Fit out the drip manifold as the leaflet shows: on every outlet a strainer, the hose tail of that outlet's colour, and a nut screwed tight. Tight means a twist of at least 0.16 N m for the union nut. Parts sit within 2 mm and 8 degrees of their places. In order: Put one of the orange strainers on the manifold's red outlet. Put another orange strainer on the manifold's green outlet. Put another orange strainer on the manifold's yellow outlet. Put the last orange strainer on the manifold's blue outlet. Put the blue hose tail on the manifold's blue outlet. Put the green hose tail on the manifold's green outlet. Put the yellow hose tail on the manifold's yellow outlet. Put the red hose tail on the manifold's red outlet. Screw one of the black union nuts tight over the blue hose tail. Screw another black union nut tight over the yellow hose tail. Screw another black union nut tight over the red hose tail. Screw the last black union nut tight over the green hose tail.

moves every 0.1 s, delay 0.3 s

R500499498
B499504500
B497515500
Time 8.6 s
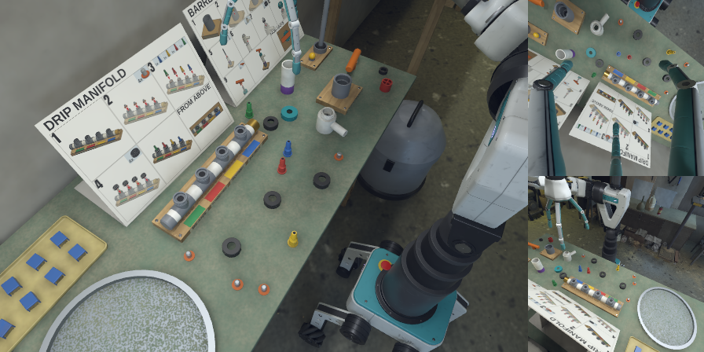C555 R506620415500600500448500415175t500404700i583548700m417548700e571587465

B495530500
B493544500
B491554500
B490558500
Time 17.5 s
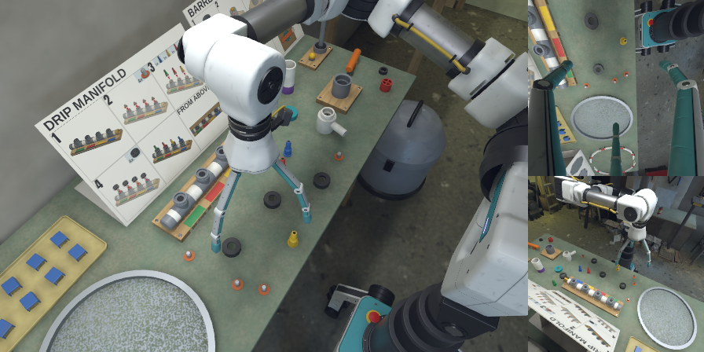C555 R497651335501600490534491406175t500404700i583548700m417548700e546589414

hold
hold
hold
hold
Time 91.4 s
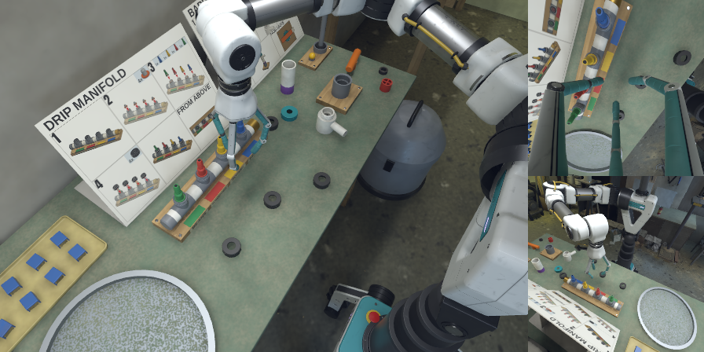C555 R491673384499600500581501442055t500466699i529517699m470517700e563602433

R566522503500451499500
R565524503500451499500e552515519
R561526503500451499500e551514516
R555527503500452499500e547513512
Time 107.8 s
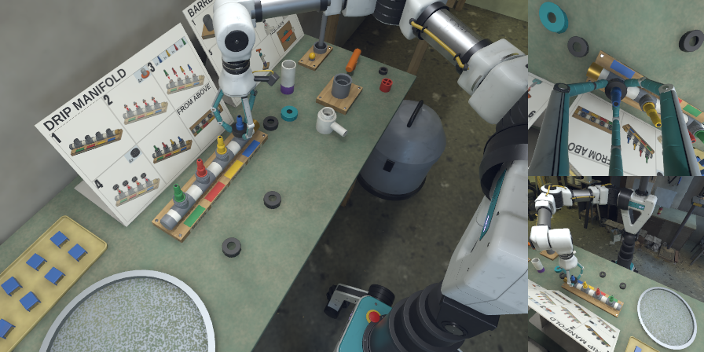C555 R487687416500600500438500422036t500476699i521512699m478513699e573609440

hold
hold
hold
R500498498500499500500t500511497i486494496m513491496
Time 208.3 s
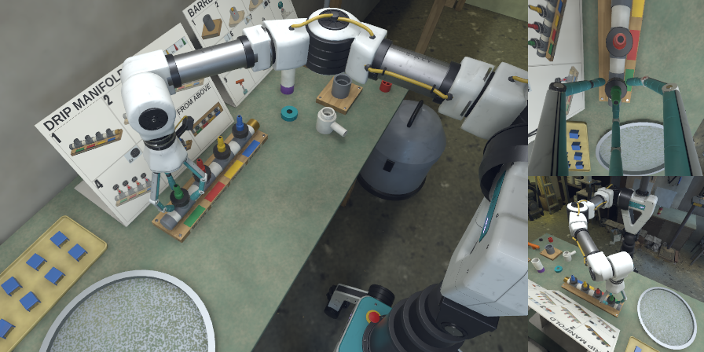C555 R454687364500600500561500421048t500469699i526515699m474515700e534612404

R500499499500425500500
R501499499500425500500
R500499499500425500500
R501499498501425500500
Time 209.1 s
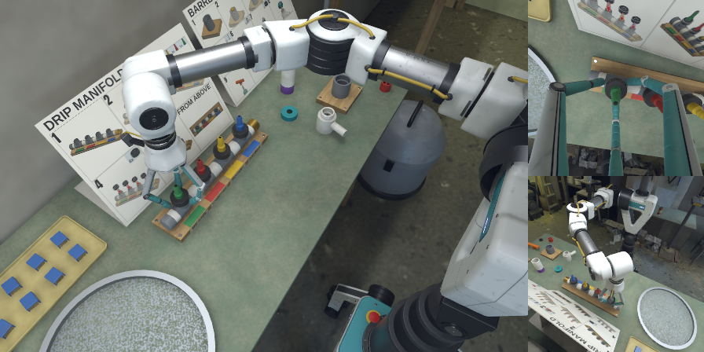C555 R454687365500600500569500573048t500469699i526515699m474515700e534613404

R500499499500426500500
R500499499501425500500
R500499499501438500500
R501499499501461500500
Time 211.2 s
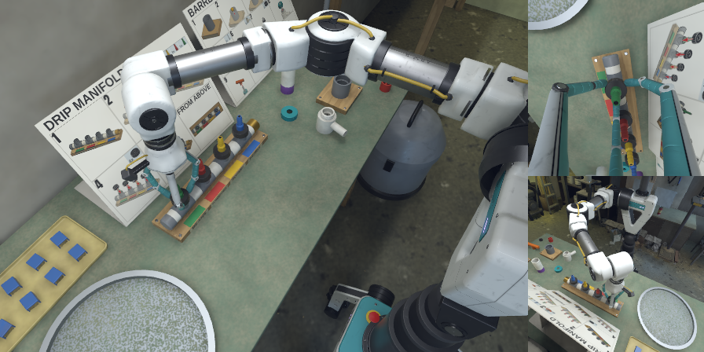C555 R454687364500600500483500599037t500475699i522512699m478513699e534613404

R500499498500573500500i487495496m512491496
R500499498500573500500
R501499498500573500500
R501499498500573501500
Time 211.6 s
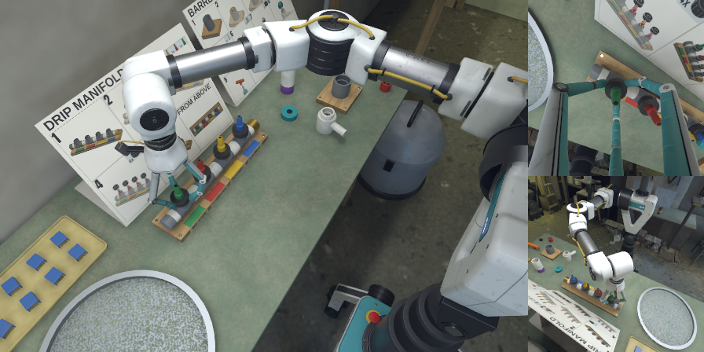C555 R454687365500600500562500578037t500475699i522512699m478513699e534613404

R501499498500573501500i486494496m513490496
R500499498500573500500t500511497i484493495m515489495e501497499
R500499498500573500500t500512497i482493495m516489495
R500499498500573500500t500511497i484494495m515490495
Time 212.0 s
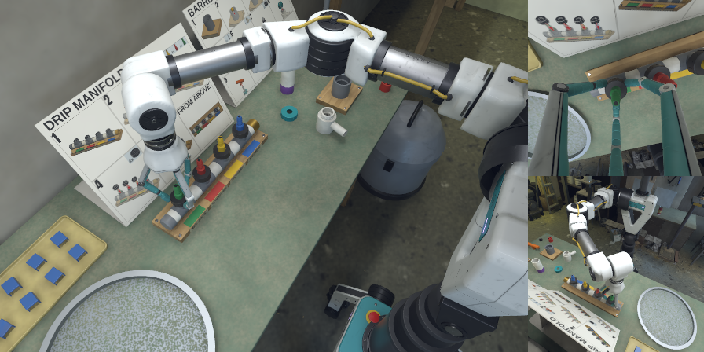C555 R454687365500600500600500505037t500475699i522512699m479513699e534613404

R500499498500573501500t500508498i487495496m512491496
R500499498500573501500t500510498i485494496m514490496
R500499498500573500500t500512497i483493495m515489495
R500499499500573500500t500513497i481493494m517488494
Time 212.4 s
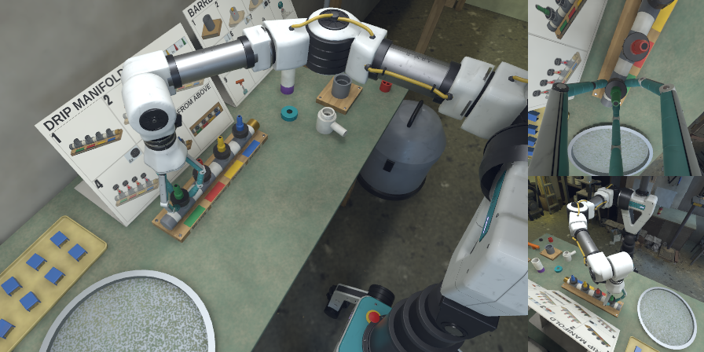C555 R454687365500600500570500429037t500475699i522512699m479513699e534612404

R500499499500573500500m517489494
R500498499500573501500
R500498499500570501500
R500498499500550500500
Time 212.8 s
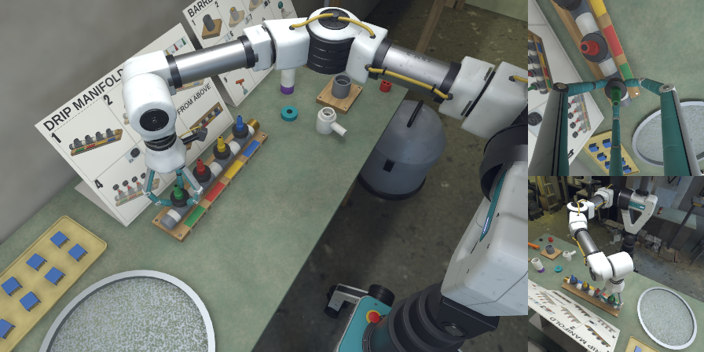C555 R454687364500600500504500400037t500475699i521512699m478512699e534612404

R500499499500527500500
R500499499500510500500
hold
hold
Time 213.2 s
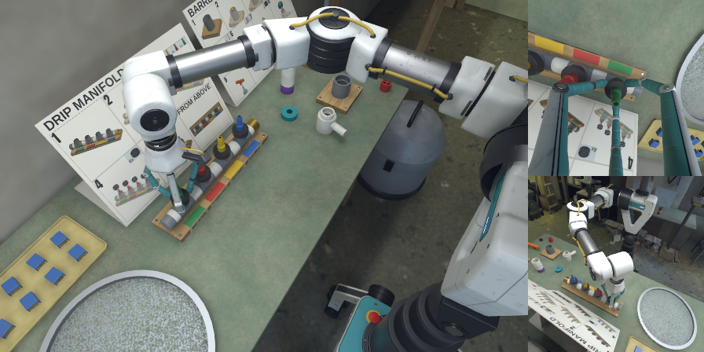C555 R454687364500600500430500429037t500475699i521512699m478512699e534612404

hold
R500498499500499500500t500507499i491496498m509495498
R500498499500496500500t500501500i500500501m500500501
R500498499500488500500t500499500i501501500m499500500
R500499499500477500500t500499500i501501500m499501500
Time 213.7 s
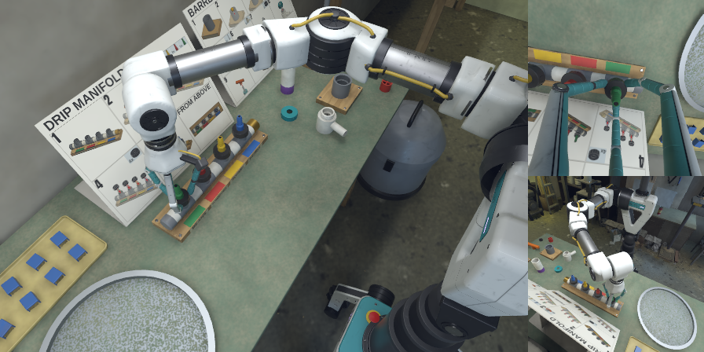C555 R454687364500600500420500440037t500475699i521512699m478512699e534612404

R501499498500460500500t500498499i501501499m499501499
R501499498501444500500t500497500i502501500m498502500
R501499499501434500500i502501500m498501500
R501499499501430500500t500499500i502501500m498501500
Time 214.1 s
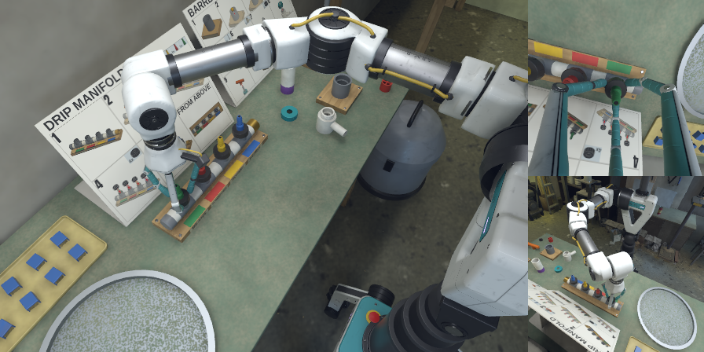C555 R454687365500600500425500434040t500473699i523514700m477513700e534612404

R501499499500428500500m498501500
R500499499500428500500i501500500
R500499499500428500500t500499500i501500500
R500499498501428500500t500499501
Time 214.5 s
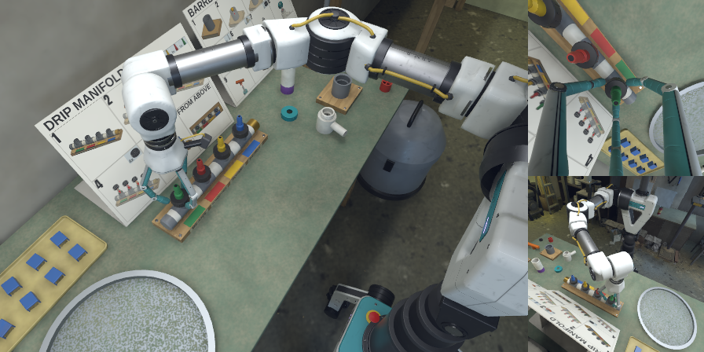C555 R454687365500600500488500401046t500470699i525515699m475514700e534612404

R501499498501428500500
R501499498501428500500
R501499499500428500500
R501499499500428500500
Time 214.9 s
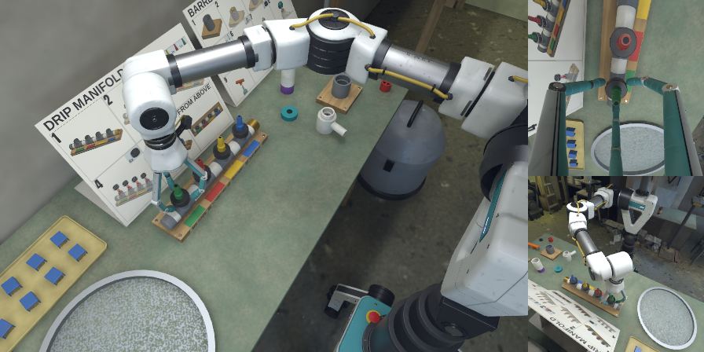C555 R454687365500600500557500418047t500470699i526515699m474515700e534612404

R500499499500428500500
R500499499501428500500
R500499499501428500500
R501499498501428500500
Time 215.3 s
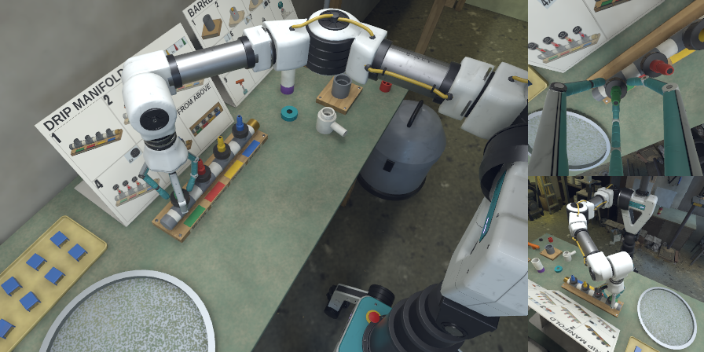C555 R454687364500600500599500488048t500469700i526515699m474515700e534613404

R501499498500428500500
R501499499500428500500
R500499499500428500500
R500499499500428500500
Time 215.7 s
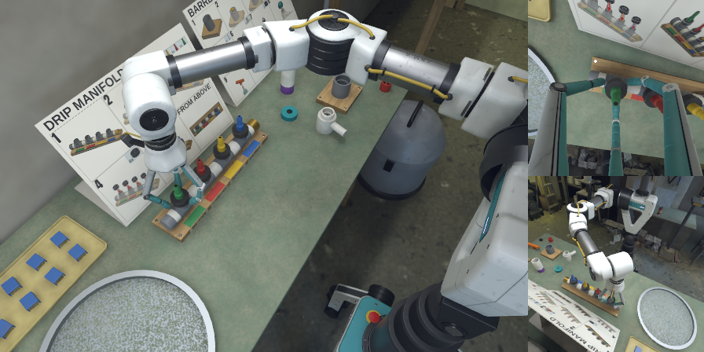C555 R454687365500600500569500573048t500469700i526515699m474515700e534613404

R500499499501428500500
R501499499501431500500
R501499499501451500500
R501498499500473500500
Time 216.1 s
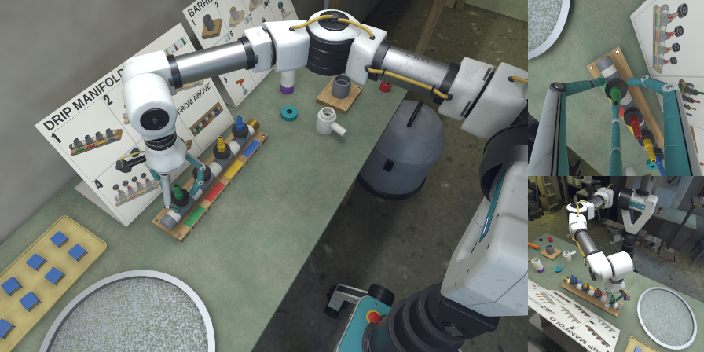C555 R454687364500600500492500600048t500469700i526515699m474515700e534613404

hold
hold
hold
hold
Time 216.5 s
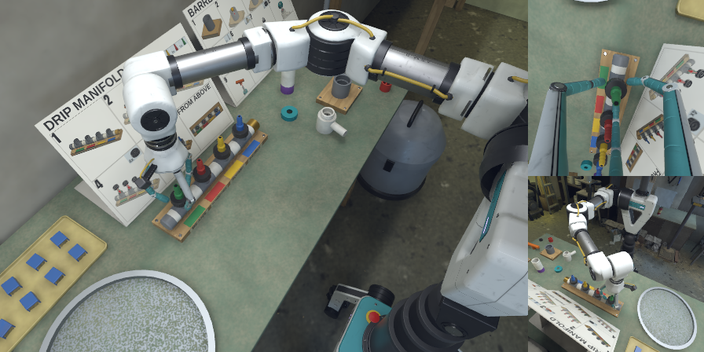C555 R454687365499600500436499576048t500469700i526515699m474515700e534613405

R500499498500502500500t500506500i496498500m504497500
R500499498500503500500
R500499498500506500500t500506500i496498500m505498500
R500499499501509500500t500501500i496498500m501500500
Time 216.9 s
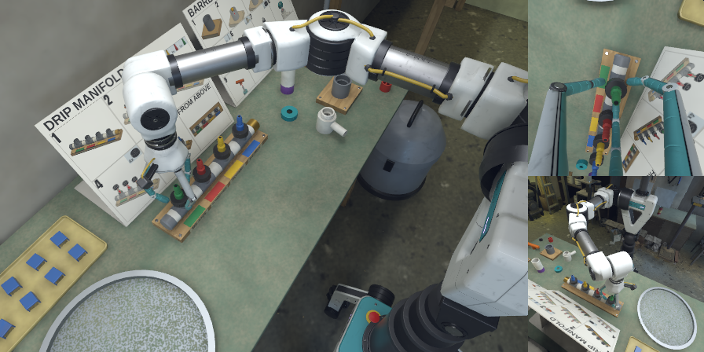C555 R454687365499600500434500575048t500470700i526515699m474515700e534613405

R500499499501518500500i496498500
R500500499500530500500t500506498i496498499m505496498
R501500499500547500500t500511497i490495497m512492496
R501500499500562500500t500512497i488494496m513491496
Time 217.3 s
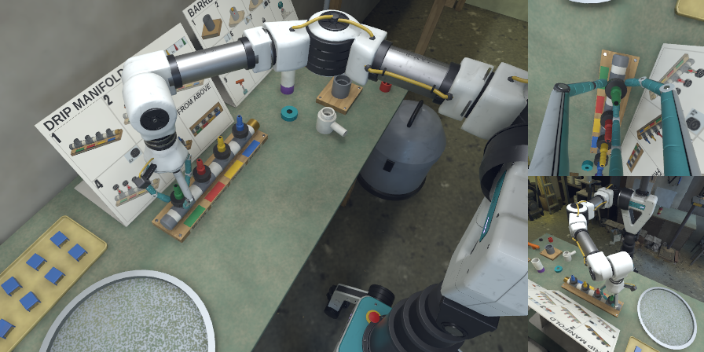C555 R454687364500600500440500580040t500474700i522513700m477514700e534613404

R501499499500572500500
R501499499500576500500
R501499499500577500500t500511497i487494496m513490496
R501499499500577500500t500512497i486494496
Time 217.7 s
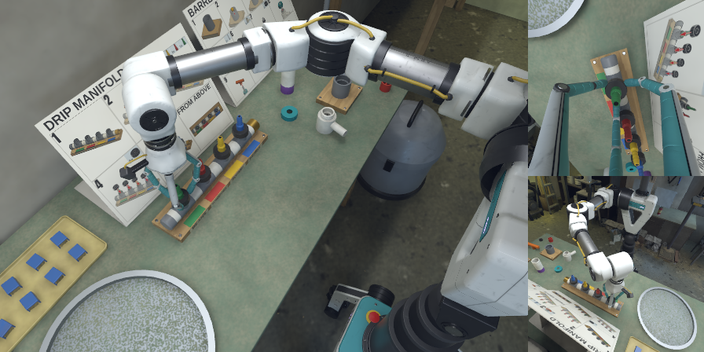C555 R454687364500600500491500600037t500476699i522512699m478514699e534613404

R501499499500578500500t500513496i485493495m514489495
R501499498500578501500t500514496i483492495m515488495
R501499498500578501500t500515496i482492495m516488495
R501499498500577500500i482492494
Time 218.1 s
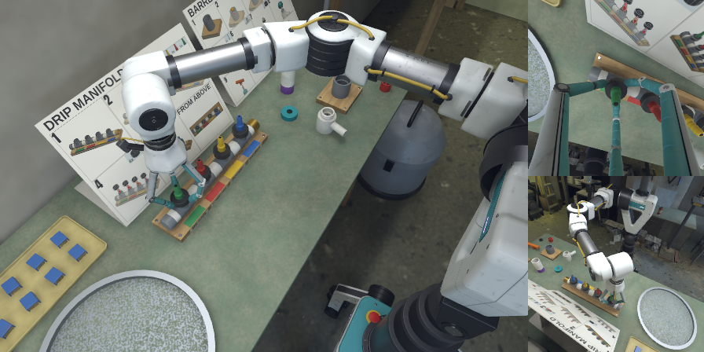C555 R454687365500600500571500570037t500476699i522512699m478513699e534613404

R501499498500577500500
R501499498500575500500
R501499498500564500500
R501499498500551500500
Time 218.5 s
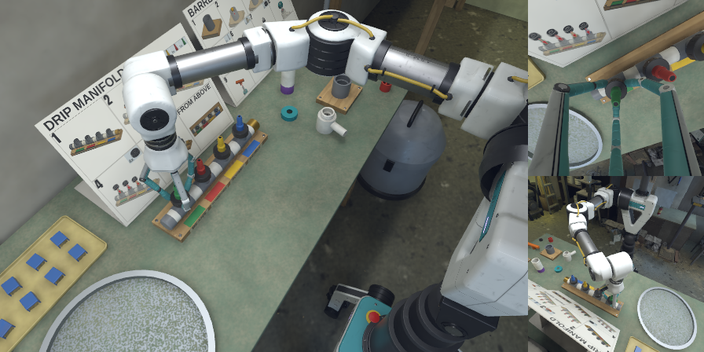C555 R454687365500600500599500488036t500476699i521512699m478513699e534613404

R500499498500542500500e499497498
R500499498500537500500
R500499498500536500500
R500499498500535500500
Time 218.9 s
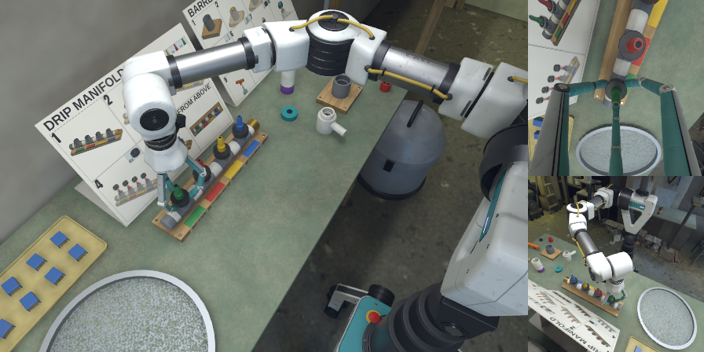C555 R454687365500600500567500426036t500476699i521512699m478513699e534613404

R500499498500535500500
R501499498500536500500i481494494m514485494
R501499498500536500500
R501499498500535500500i479496494m512484495
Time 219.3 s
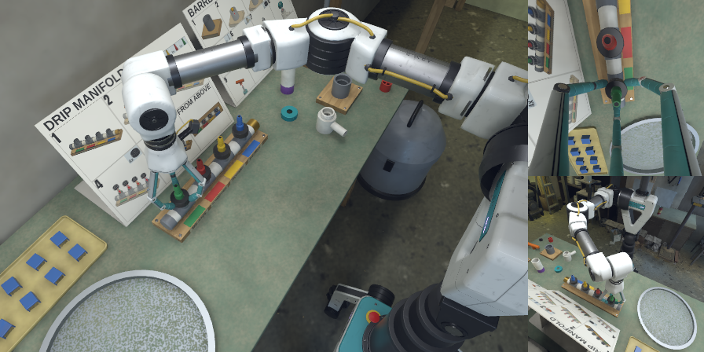C555 R454687365500600500531500405037t500476699i523511699m480514699e534612404

R501499498500528500500
R500499499500498500500i478499494m511481495
R500499499i477502495m510478494
hold
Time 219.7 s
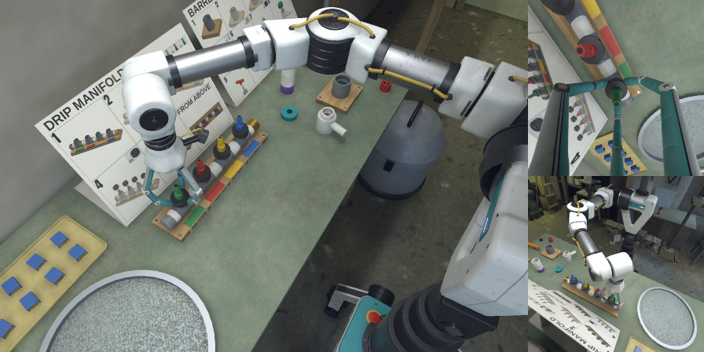C555 R454687365500600500492500400037t500476699i523508699m481516699e534612404

hold
hold
R500499499i479501495m512478494
hold
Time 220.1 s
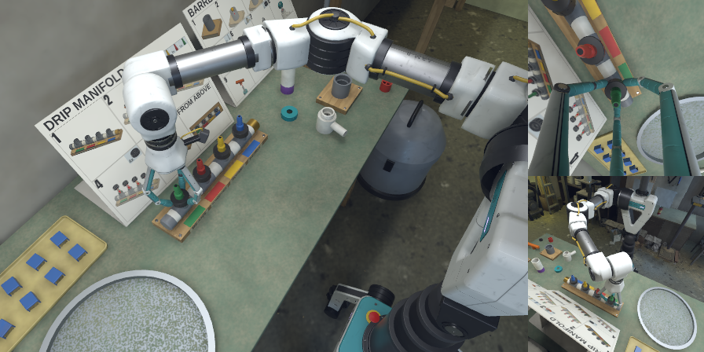C555 R454687365500600500498500400036t500476699i521509699m478515699e534612404

Ri479502495
hold
R500499499500500500500
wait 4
R499499499500499500500t500508498i490500498m508489497
R498499499501498501500t500501500i499500500m501499500
R498499499501497501500t500499500i501501500m499500500
R498498498501496501500t500499500m498500500
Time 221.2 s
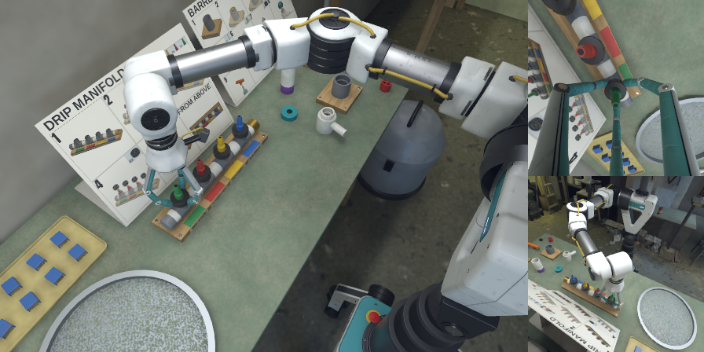C555 R454687365500600500499500400036t500476699i520510699m478515700e534612405

R499492499500497500500t500498500i500502500m497500500
R500484499t500498500i500502500m497501500
R501473499t500492500i506505500m493503500
R501462498t500488500i512509500m489505500
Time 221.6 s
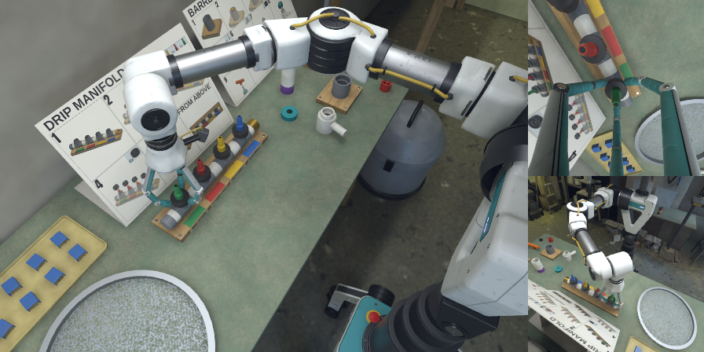C555 R454687365500600500501500400041t500474700i524510699m477516700e534612404

R504451497t500488500i512508500m490505500
R508445494i507505500m494503500
R514445491
R518450488
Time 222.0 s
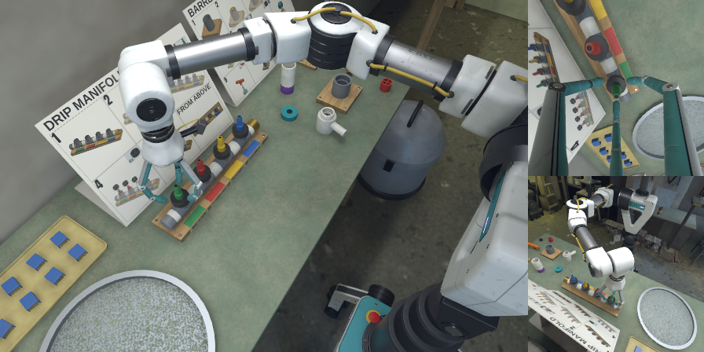C555 R454680365500600500503500400058t500465700i530516699m469519700e534608404

R518460488
R515470489
R510482492
hold
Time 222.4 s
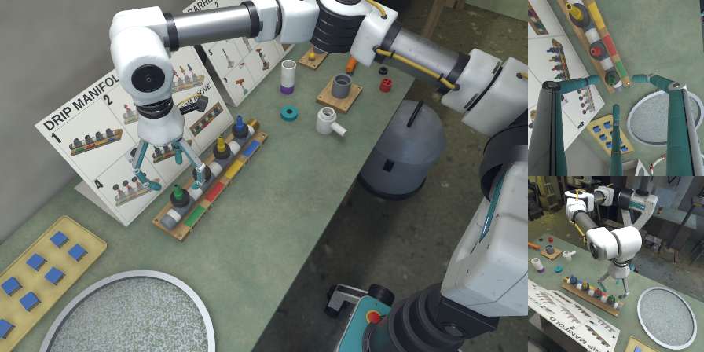C555 R457663363499600500503500400072t500458700i537521699m463522700e536599405

hold
hold
hold
hold
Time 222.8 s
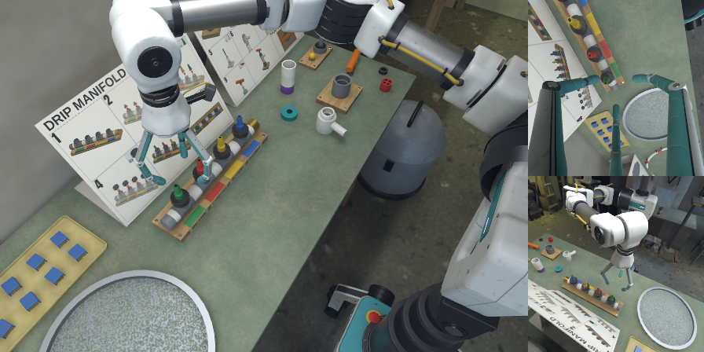C555 R461655360500600500503500400072t500458700i537521699m463522700e537595406

hold
hold
hold
hold
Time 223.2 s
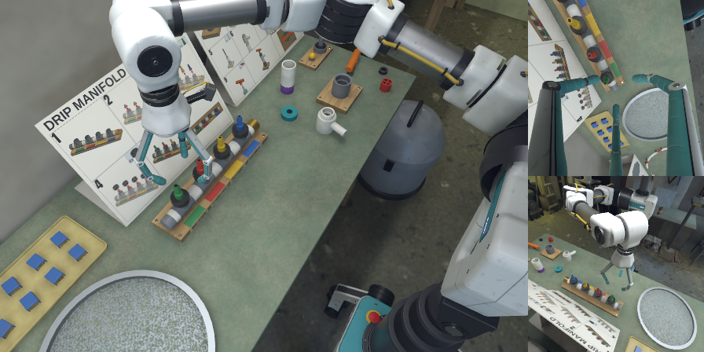C555 R461655360500600500503500400072t500458700i537521699m463522700e537595406

hold
hold
hold
hold
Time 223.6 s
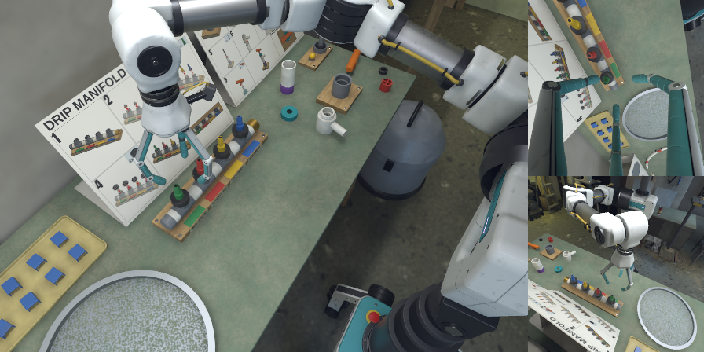C555 R461655360500600500503500400072t500458700i537521699m463522700e537595406

done
